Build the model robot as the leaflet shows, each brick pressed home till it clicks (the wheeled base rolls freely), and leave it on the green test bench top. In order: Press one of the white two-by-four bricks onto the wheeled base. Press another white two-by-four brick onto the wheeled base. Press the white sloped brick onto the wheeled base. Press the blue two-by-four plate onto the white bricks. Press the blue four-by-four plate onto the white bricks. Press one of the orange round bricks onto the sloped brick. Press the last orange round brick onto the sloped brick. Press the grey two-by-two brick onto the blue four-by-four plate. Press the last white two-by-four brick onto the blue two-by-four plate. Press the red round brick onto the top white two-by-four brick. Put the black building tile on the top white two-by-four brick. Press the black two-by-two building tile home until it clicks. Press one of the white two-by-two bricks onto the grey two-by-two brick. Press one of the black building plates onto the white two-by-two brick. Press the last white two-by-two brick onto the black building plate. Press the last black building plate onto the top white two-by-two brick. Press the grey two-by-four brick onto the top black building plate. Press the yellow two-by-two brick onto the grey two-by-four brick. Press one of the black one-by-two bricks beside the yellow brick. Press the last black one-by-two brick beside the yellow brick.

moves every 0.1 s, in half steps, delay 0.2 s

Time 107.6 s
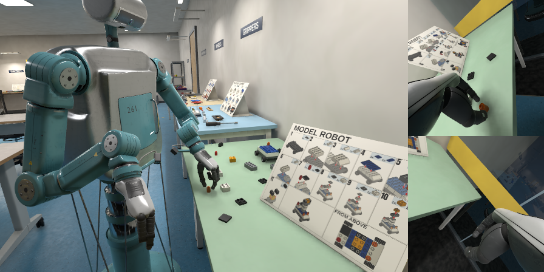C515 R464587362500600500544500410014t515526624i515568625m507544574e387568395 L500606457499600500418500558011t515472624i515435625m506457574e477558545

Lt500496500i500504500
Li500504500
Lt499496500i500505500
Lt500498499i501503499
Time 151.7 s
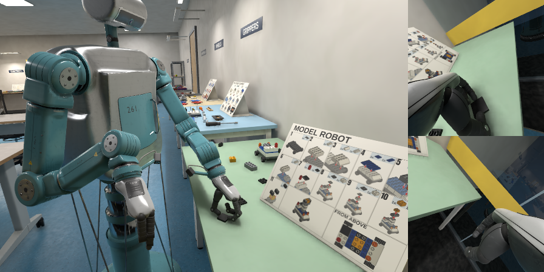C515 R464587362500600500544500410014t515526624i515568625m507544574e387568395 L513612412488598484421500561018t517480607i518438608m506457573e479560505

Lm500500497
Lt499497497m500500497
hold
L500492502m500500497
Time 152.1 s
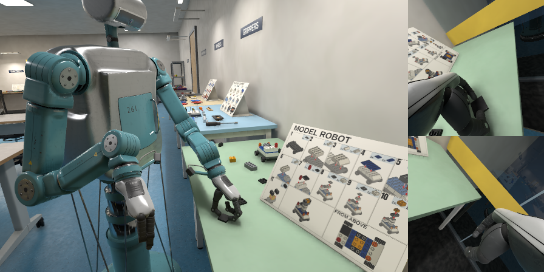C515 R464587362500600500544500410014t515526624i515568625m507544574e387568395 L513612412488598484421500561017t517478608i518437609m507457569e479560505

L501474504500502500500
L508460516501506498500m500500497
L516458539503510495500
L525464566505512495500m500499498e533488566
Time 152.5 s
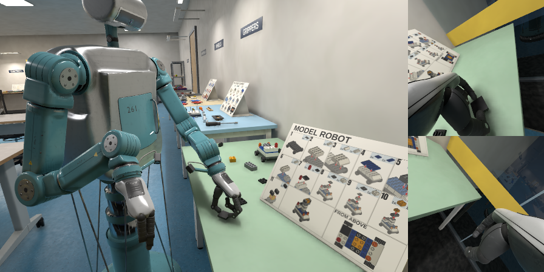C515 R464587362500600500544500410014t515526624i515568625m507544574e387568395 L513607413488598485422500563017t517479607i518437609m507457566e481559507

L534470584505514495500e537482583
L538478595505516495500
L539484599505518495500m500499499
L540488601507518494500
